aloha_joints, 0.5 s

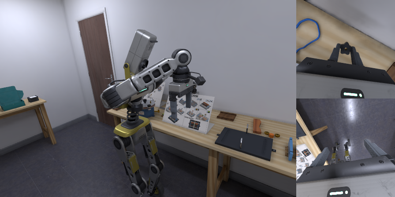R joints 111 31 -80 70 -79 115 -137, 499 -199 437, 0 0 -100, 0 -100 0, 110. L joints 44 102 -97 62 -66 43 -121, 129 765 76, -6 24 -97, 97 23 0, 33. Torso joints 468. Base. Camera 776 -720 699, -62 71 -33, 77 63 -9
[0.764, 1.776, -1.696, 1.086, -1.150, 0.746, -2.110, 0.30, 1.936, 0.547, -1.397, 1.223, -1.382, 2.014, -2.396, 1.00, 0.468, 0.000, 0.000, 0.000]

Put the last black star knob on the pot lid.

[0.758, 2.015, -1.434, 1.404, -1.355, 0.954, -1.915, 0.21, 1.937, 0.547, -1.397, 1.223, -1.382, 2.014, -2.396, 1.00, 0.467, 0.000, 0.000, 0.000]
